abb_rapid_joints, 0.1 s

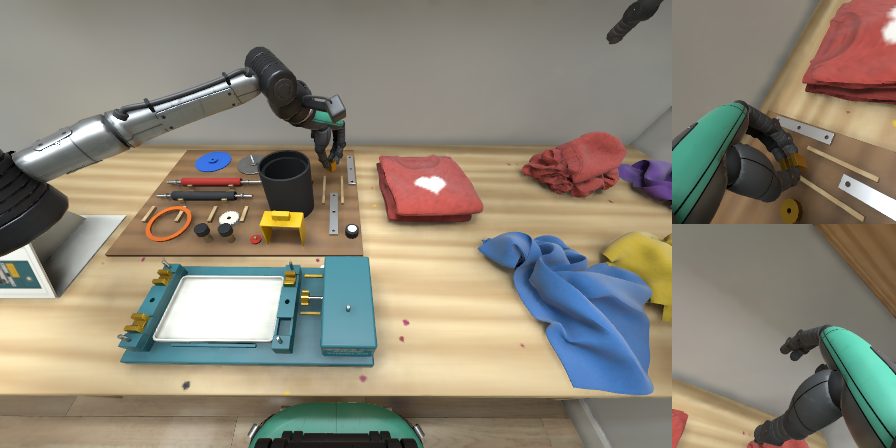R joints 85 61 -24 116 48 -91 38, 571 -326 352, 50 -9 -86, 85 -14 50, 86, tips 15 -4 125, 24 97 126, 6 97 126, -10 40 66, -21 39 59. L joints 101 30 -82 85 73 -59 20, 648 14 78, 4 -2 -100, -80 60 -4, 10, tips 16 -33 124, 24 -58 125, 6 -59 125, -10 -41 57, -22 -41 51. Torso joints 143. Base. Head 0 34. Camera 200 0 375, 65 0 -76, 0 -100 0
T_ROB_R: MoveAbsJ [85.2,61.0,-24.0,115.7,47.9,-91.4,37.8], vmax, fine, tool0;
T_ROB_R: g_MoveTo 86.1;
T_ROB_R: Set_thumb [15.3,-3.8,124.6];
T_ROB_R: Set_index [23.9,97.3,125.6];
T_ROB_R: Set_middle [6.5,97.4,125.6];
T_ROB_R: Set_ring [-9.6,40.1,65.9];
T_ROB_R: Set_little [-21.5,38.9,59.2];
T_ROB_L: MoveAbsJ [101.4,29.8,-81.6,84.7,72.9,-58.8,20.5], vmax, fine, tool0;
T_ROB_L: g_MoveTo 10.5;
T_ROB_L: Set_thumb [15.5,-32.6,124.3];
T_ROB_L: Set_index [24.0,-57.6,125.3];
T_ROB_L: Set_middle [6.4,-58.6,125.4];
T_ROB_L: Set_ring [-9.7,-41.2,56.8];
T_ROB_L: Set_little [-21.8,-41.5,51.4];
Set_torso [143.1];
Set_base [0.0,0.0,0.0];
Set_head [0.1,34.4];

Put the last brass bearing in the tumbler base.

T_ROB_R: MoveAbsJ [85.2,61.0,-23.9,115.8,47.9,-91.4,37.8], vmax, fine, tool0;
T_ROB_R: g_MoveTo 86.4;
T_ROB_R: Set_thumb [15.3,-4.1,124.9];
T_ROB_R: Set_middle [6.5,97.2,125.6];
T_ROB_R: Set_ring [-9.7,40.4,65.7];
T_ROB_R: Set_little [-20.7,38.9,58.6];
T_ROB_L: MoveAbsJ [101.9,30.3,-81.3,86.2,74.0,-59.3,19.5], vmax, fine, tool0;
T_ROB_L: g_MoveTo 0.0;
T_ROB_L: Set_thumb [16.5,-43.7,121.2];
T_ROB_L: Set_index [22.8,-52.2,123.6];
T_ROB_L: Set_middle [6.1,-53.2,123.3];
T_ROB_L: Set_ring [-9.7,-41.6,56.4];
T_ROB_L: Set_little [-21.6,-41.8,51.1];
Set_base [0.2,0.0,0.0];
